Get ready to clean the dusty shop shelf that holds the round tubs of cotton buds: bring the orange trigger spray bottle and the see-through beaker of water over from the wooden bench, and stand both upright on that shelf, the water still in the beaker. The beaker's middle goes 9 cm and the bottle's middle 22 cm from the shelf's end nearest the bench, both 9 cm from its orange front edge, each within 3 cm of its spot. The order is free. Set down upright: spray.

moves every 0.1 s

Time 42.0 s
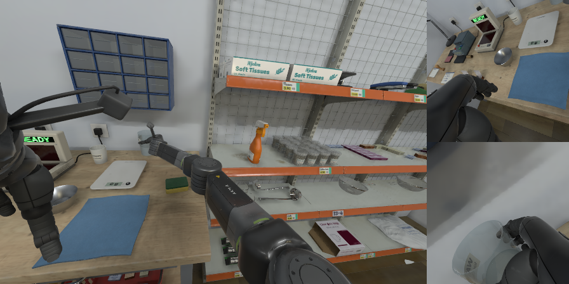C523 R413582439414530540542500591081t514501624i521596625m504596625r488594621l472593608e500568344 L444548286500600500581500441096t515512623i521394624m504394625r487393622l472396602e410515215

R508477494
R504486496
hold
R500497498
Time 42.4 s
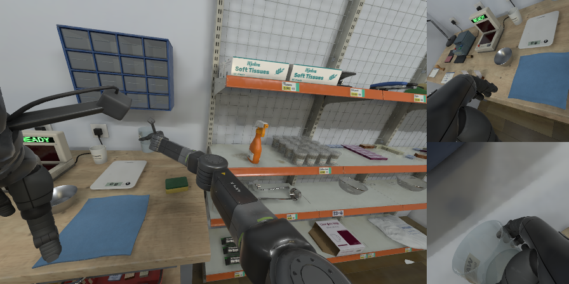C523 R414578439414531540542500591081t514501624i521596625m504596625r488594621l472593608e504566347 L444548286500600500581500441096t515512623i521394624m504394625r487393622l472396602e410515215

hold
Rt503525499r499496500
hold
hold
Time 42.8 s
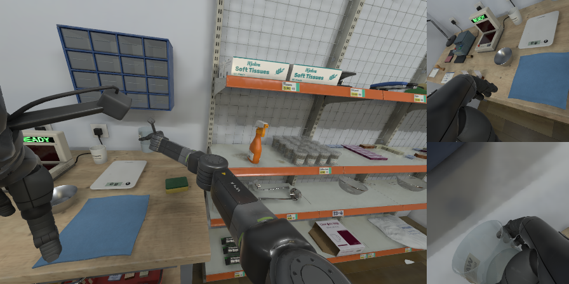C523 R414578439414531540542500591081t515500624i521596625m504596625r487594621l472593608e505566347 L444548286500600500581500441096t515512623i521394624m504394625r487393622l472396602e410515215

R501497497
hold
hold
hold
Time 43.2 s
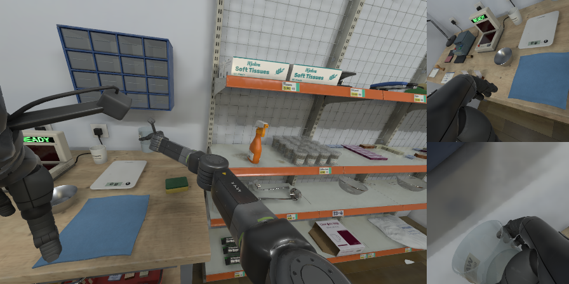C523 R414578438414531540542500591081t515500624i521596625m504596625r487594621l472593608e505566347 L444548286500600500581500441096t515512623i521394624m504394625r487393622l472396602e410515215

R510496496500501500500
R522494494500502500500e528497510
R536492493500504500500e542496512
R543490490500505500500e547497511
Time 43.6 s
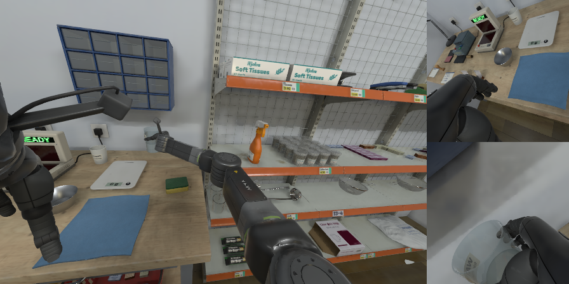C523 R425576437416531544546500589081t515500624i521596625m504596625r487594621l472593608e516565350 L444549286500600500581500441096t515512623i521394624m504394625r487393622l472396602e410515215

R548489488500506500500e550498508
R552489486500507500500e552498505
R553489486500507501500e551497501
R553491486500506500500e549497498
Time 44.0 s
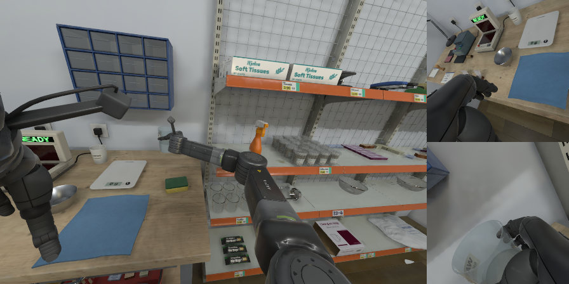C523 R443573433420530551554500584081t515500624i521596625m504596625r487594621l472593608e537564352 L444548286500600500581500441096t515512623i521394624m504394625r487393622l472396602e410515215

R555490487500507500500e548497495
R555490488500507500500t501525499r501496501e544498493
R555489488500508500500e544496490
R557489486500508500500e545495487
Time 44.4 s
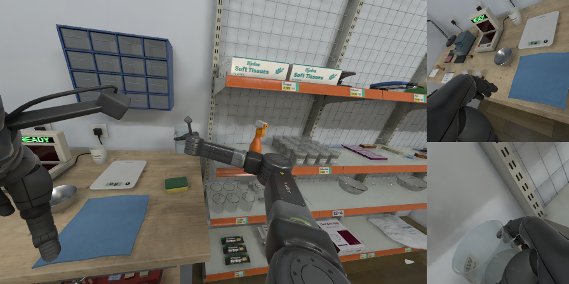C523 R469569428426531560563500577081t515500624i521596625m504596625r487594622l472593608e556562350 L444548286500600500581500441096t515512623i521394624m504394625r487393622l472396602e409515215

R556489485500509500500
R555489486501509500500
R554492488501510500500
R555493489500510500500
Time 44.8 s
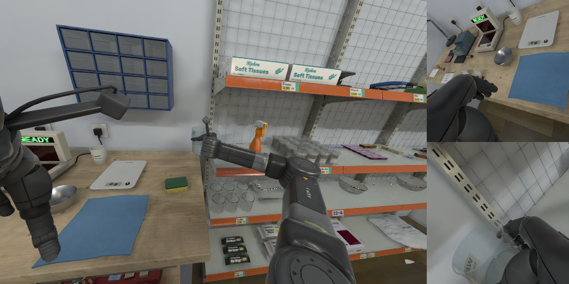C523 R492567423435530570573500568081t515500624i521596625m504596625r487594622l472593608e572561343 L444548286500600500581500441096t515512623i521394624m504394625r487393622l472396602e409515215

R553494489500511500500
R554494488500512500500
R553496488500513500500
R552497488500514500500
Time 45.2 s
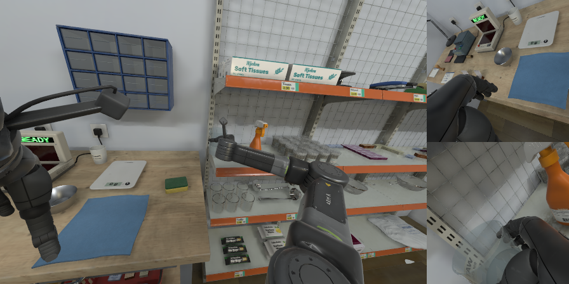C523 R514565419448530580584500554081t515500624i521596625m504596625r487594622l472593608e585559335 L444548286500600500581500441096t515512623i521394624m504394625r487393622l472396602e409515215

R546500489500514500500
R538503491500513500500
R526507493500510500500e508502493
R516509495500507500500
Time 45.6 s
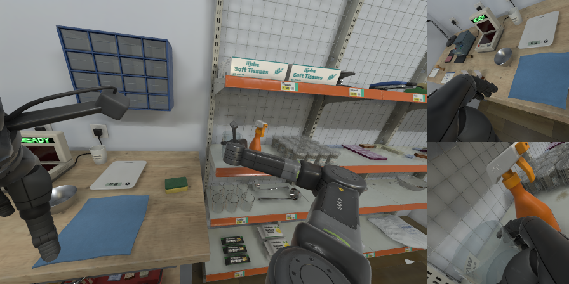C523 R529568416462530587592500540081t515500624i521596625m504596625r487594622l472593608e591559330 L444548286500600500581500441096t515512623i521394624m504394625r487393622l472396602e409515215

R506506497
hold
R500498499
hold
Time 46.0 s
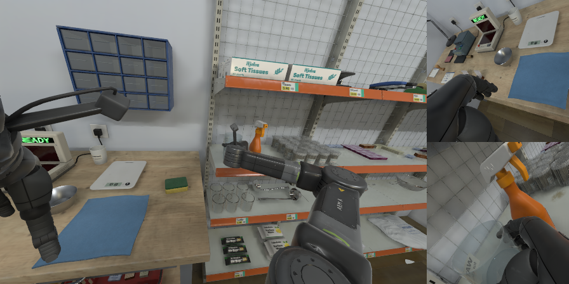C523 R530570416463530588592500538081t515500624i521596625m504596625r487594622l472593608e591559329 L444549286500600500581500441096t515512623i521394624m504394625r487393622l472396602e409515215

Rt503525499r500497500
hold
hold
R498498499
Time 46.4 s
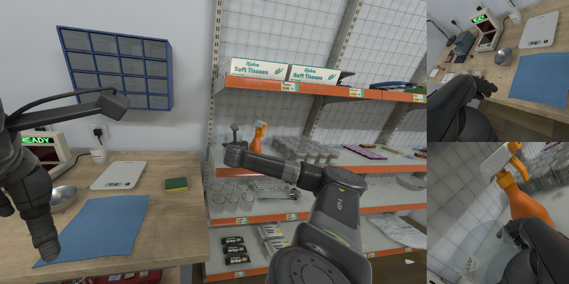C523 R530570416463530588592500538081t515500624i521596625m504596625r487594622l472593608e591559329 L444549286500600500581500441096t515512623i521394624m504394625r487393622l472396602e409515215

hold
hold
hold
hold
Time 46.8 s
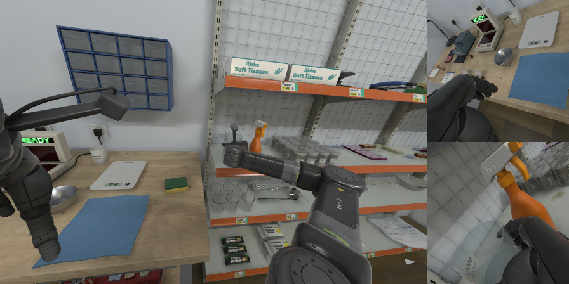C523 R530570416463530588592500538081t515500624i521596625m504596625r487594622l472593608e591559330 L444549286500600500581500441096t515512623i521394624m504394625r487393622l472396602e409515215

R499500499
R499502499
R499504499
R500504499
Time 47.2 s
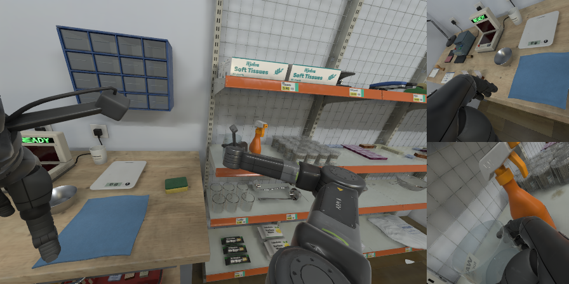C523 R530571416463530588592501538081t515500624i521596625m504596625r487594622l472593608e591559330 L444549286500600500581500441096t515512623i521394624m504394625r487393622l472396602e409515215

R500504499
R500504498
R500504498
R500504498
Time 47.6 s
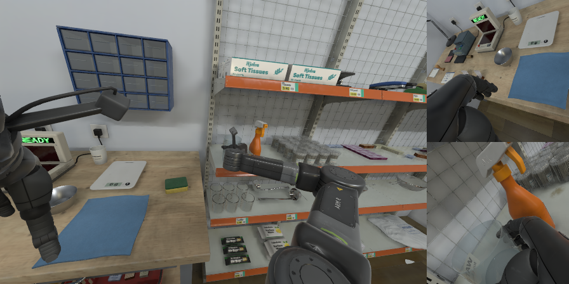C523 R530573416463530588592500538081t516500624i522596625m504596625r487594622l472593608e591559330 L444549286500600500581500441096t515512623i521394624m504394625r487393622l472396602e409515215

R500498499
R500497499t500525499
hold
hold
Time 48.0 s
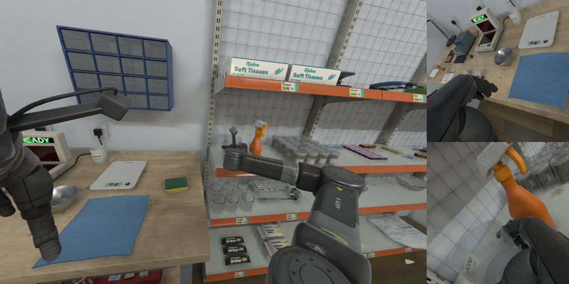C523 R530573416463530588592500538081t516501624i521596625m504596625r487594622l472593608e591559330 L444549286500600500581500441096t515512623i521394624m504394625r487393622l472396602e409515215

hold
hold
Rt500519500i500490501m500495500
Rt500506500i500497500m500498500r500499500
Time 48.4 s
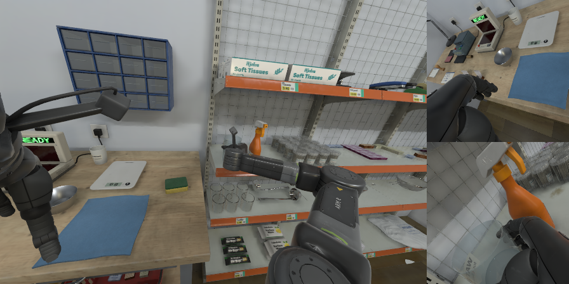C523 R530573416463530588592500538081t515500624i521596625m504596625r487594622l472593608e591559330 L444549286500600500581500441096t515512623i521394624m504394625r487393622l472396602e409515215

Rt500499500i500501500m500501500r500501500l500501500
Rt500499500i500501500m500501500r500502500l500502500
Rt500498500i500502500m500502500r500502500
R500498498t501499500i500502500m500503500r500503500l500502499
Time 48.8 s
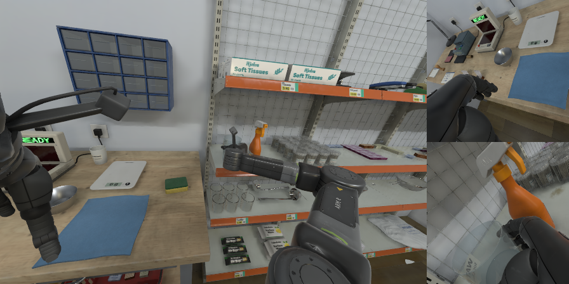C523 R530573416463530588592500538086t515497624i521598625m504598625r487596622l472593608e591559330 L444549286500600500581500441096t515512623i521394624m504394625r487393622l472396602e409515215

R503498491t501494500i500505500m500506500r500506500l500506497
R506497483t501490499m500508500r501507500l500513494
R510494474t500491499r501507500
R512492468500500499500i500503499r501506500l499508496
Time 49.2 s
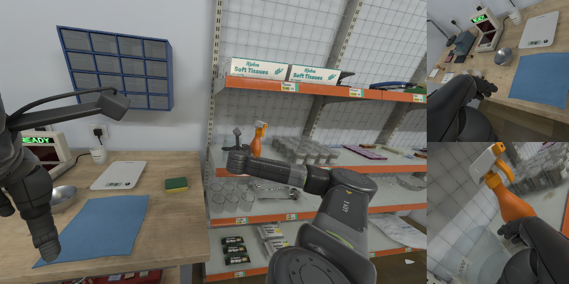C523 R533572409463530588592500538096t516488623i521603625m504606625r487604622l473603603e594559326 L444549286500600500581500441096t515512623i521394624m504394625r487393622l472396602e409515215

R513487465
R512483466
R510479468t500501500
R509479471
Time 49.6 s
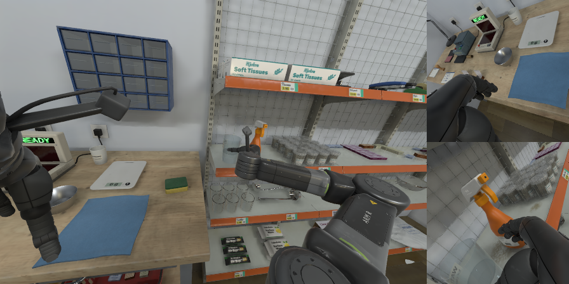C523 R538565395464530588592500538096t516488623i522606624m504606625r488607622l472604602e601558318 L444549286500600500581500441096t515512623i521394624m504394625r487393622l472396602e409516216

R507482477
R505486484
R503492492
hold
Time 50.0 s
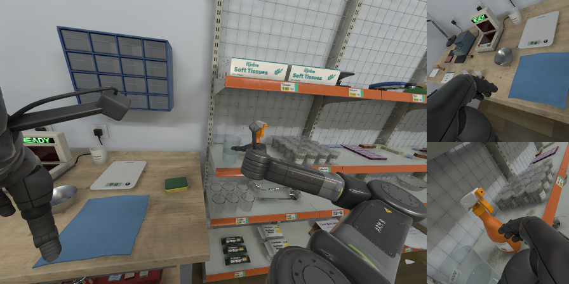C523 R540561390464531588592500538096t515488623i522606624m504606625r488607622l472604602e604558313 L444549286500600500581500441096t515512623i521394624m504394625r487393622l472396602e409515216

hold
hold
hold
hold
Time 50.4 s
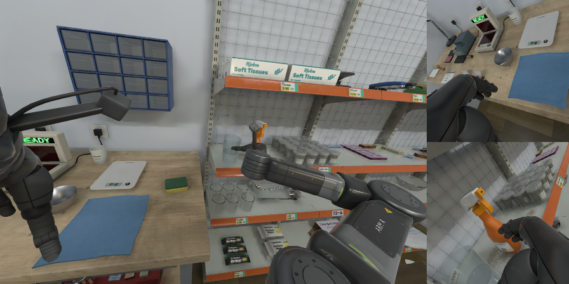C523 R540561390464530588592500538096t515488623i522606624m504606625r488607622l472604602e604558313 L444549286500600500581500441096t515512623i521394624m504394625r487393622l472396602e409515216

R498499499
hold
hold
hold
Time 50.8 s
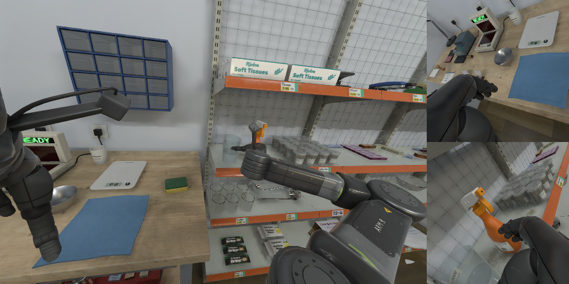C523 R540561390464530588592500538096t515488623i522606624m504606625r488607622l472604602e604558313 L444549286500600500581500441096t515512623i521394624m504394625r487393622l472396602e409515216

hold
hold
hold
hold
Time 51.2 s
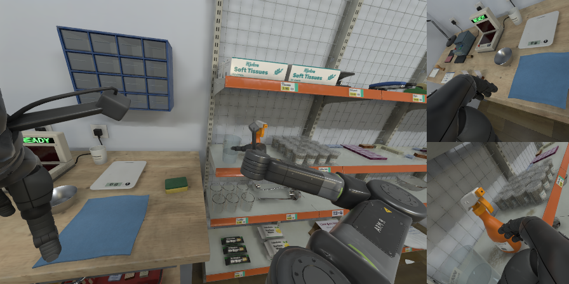C523 R540561390464530588592500538096t515488623i522606624m504606625r488607622l472604602e604558313 L444549286500600500581500441096t515512623i521394624m504394625r487393622l472396602e409515216

hold
hold
hold
hold
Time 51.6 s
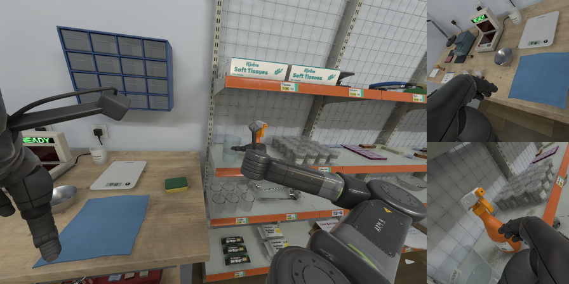C523 R540561390464530588592500538096t515488623i522606624m504606625r488607622l472604602e604558313 L444549286500600500581500441096t515512623i521394624m504394625r487393622l472396602e409515216

hold
hold
hold
hold
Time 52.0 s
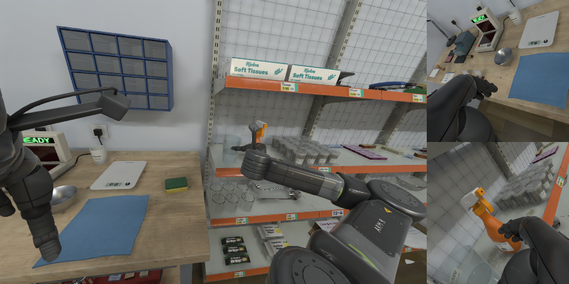C523 R540561390464530588592500538096t515488623i522606624m504606625r488607622l472604602e604558313 L444549286500600500581500441096t515512623i521394624m504394625r487393622l472396602e409515216

hold
hold
hold
hold
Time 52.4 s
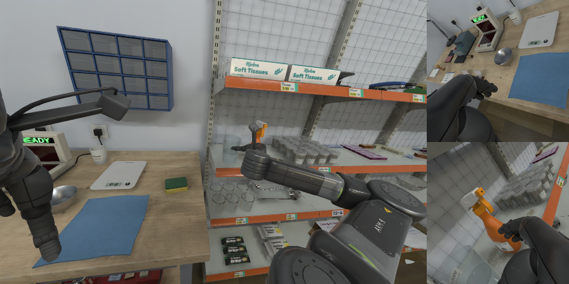C523 R540561390464530588592500538096t515488623i522606624m504606625r488607622l472604602e604558313 L444549286500600500581500441096t515512623i521394624m504394625r487393622l472396602e409515216

hold
hold
hold
hold
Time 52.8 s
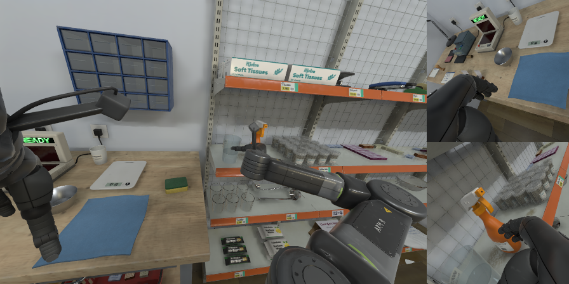C523 R540561390464530588592500538096t515488623i522606624m504606625r488607622l472604602e604558313 L444549286500600500581500441096t515512623i521394624m504394625r487393622l472396602e409515216

hold
hold
hold
hold
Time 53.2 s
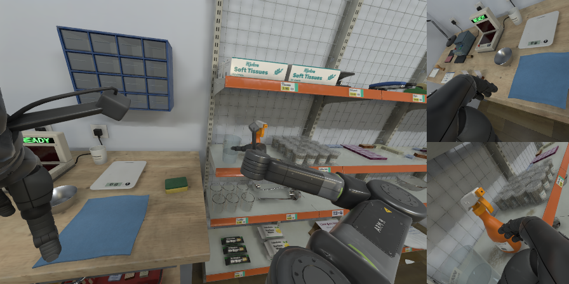C523 R540561390464530588592500538096t515488623i522606624m504606625r488607622l472604602e604558313 L444549286500600500581500441096t515512623i521394624m504394625r487393622l472396602e409515216

hold
hold
hold
hold
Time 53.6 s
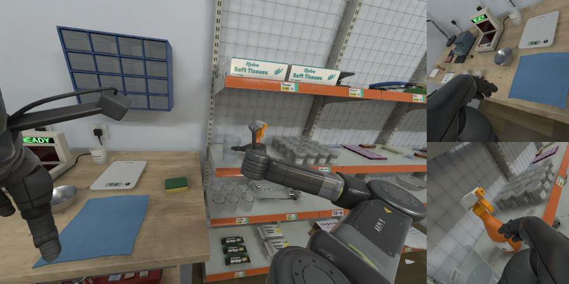C523 R540561390464530588592500538096t515488623i522606624m504606625r488607622l472604602e604558313 L444549286500600500581500441096t515512623i521394624m504394625r487393622l472396602e409515216

done
